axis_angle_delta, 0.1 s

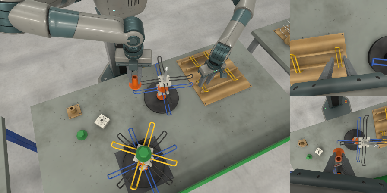R 555 -123 276, 1 -1 -100, 42 91 -1, 24. L 592 275 52, 0 0 -100, 0 -100 0, 38. Base. Camera 975 -266 944, -43 20 -88, 40 92 1

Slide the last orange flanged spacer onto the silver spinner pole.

right position: -0.1 7.1 3.2; rotation: 0.01 -0.02 -1.00 23.0; gripper: 1.4
left position: 0.0 0.0 0.0
base: 0.0 0.0 0.0
